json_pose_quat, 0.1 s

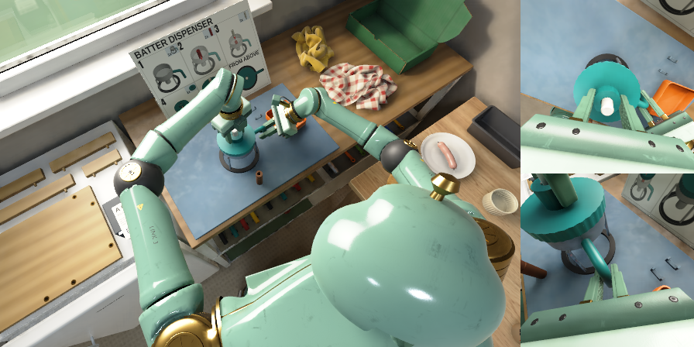R 587 -34 57, 11 74 -66, 99 -10 5, 15. L 556 63 146, 1 1 -100, 49 -87 0, 42. Base. Camera 106 109 877, 38 -10 -92, -30 -95 -2
{"right": {"position": [0.587, -0.034, 0.057], "rotation": [0.260, -0.669, -0.619, -0.320], "gripper": 0.015}, "left": {"position": [0.556, 0.063, 0.146], "rotation": [0.002, -0.967, -0.256, -0.004], "gripper": 0.042}, "base": [0.000, 0.000, 0.000]}

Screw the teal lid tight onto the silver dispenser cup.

{"right": {"position": [0.586, -0.034, 0.057], "rotation": [0.259, -0.671, -0.617, -0.320], "gripper": 0.001}, "left": {"position": [0.553, 0.062, 0.145], "rotation": [-0.001, -1.000, -0.010, 0.000], "gripper": 0.033}}
